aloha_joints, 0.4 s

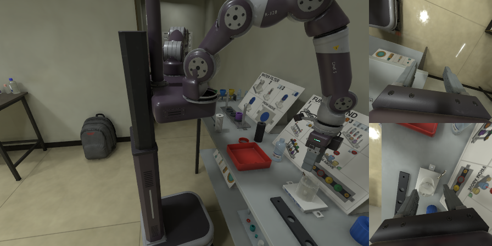R joints 37 35 30 91 0 24 32, 374 -427 141, 0 0 -100, 94 34 0, 62. L joints 66 63 16 65 0 35 -66, 261 633 73, 0 0 -100, 0 100 0, 66. Torso joints 830. Base. Camera -176 -747 533, 27 85 -46, 95 -30 0
[1.148, 1.107, 0.284, 1.140, -0.001, 0.613, -1.152, 0.70, 0.653, 0.615, 0.524, 1.583, 0.008, 0.419, 0.565, 0.66, 0.830, 0.000, 0.000, 0.000]

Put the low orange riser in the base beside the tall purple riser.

[1.150, 1.107, 0.284, 1.139, 0.002, 0.612, -1.157, 0.70, 0.652, 0.612, 0.525, 1.585, 0.005, 0.417, 0.569, 0.66, 0.830, 0.019, -0.029, -0.130]
